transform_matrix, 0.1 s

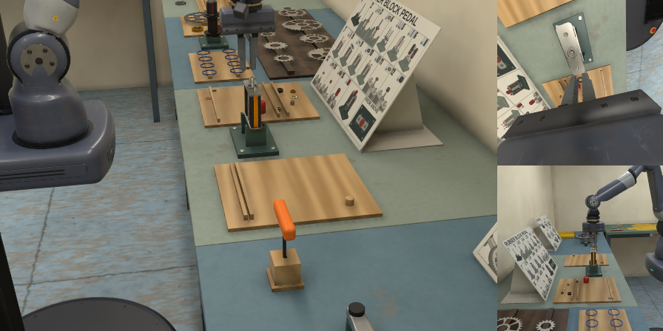R 479 60 1022, 0 0 -100, -100 -1 0, 11. Base. Camera 295 -1205 1456, 13 87 -47, 99 -15 -2
matrix: 0.006 -1.000 -0.001 0.479 -1.000 -0.006 0.002 0.060 -0.002 0.001 -1.000 1.022; gripper: 0.011
base: 0.000 0.000 0.000

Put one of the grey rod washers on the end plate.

matrix: 0.006 -1.000 0.000 0.481 -1.000 -0.006 0.000 0.048 0.000 0.000 -1.000 1.020; gripper: 0.009
